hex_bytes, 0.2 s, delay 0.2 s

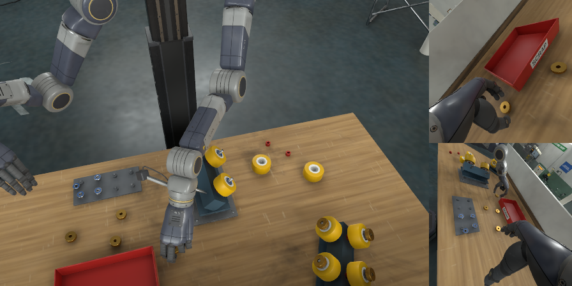R -515 717 506, 0 100 0, 86 0 -51, 96, tips 15 -12 123, 21 106 124, 4 106 125, -13 107 122, -28 104 102. L -108 839 371, -1 100 0, 18 0 98, 44, tips 15 -17 124, 24 -77 125, 6 -77 125, -10 -40 66, -21 -39 60. Base. Camera 870, 0 76 65, 100 0 0

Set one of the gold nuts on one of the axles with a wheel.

8008008008008008000008008008008008008008008008008008008008008008008087FE8258008008008A5800800800800800800800800800800800800800800800800800800
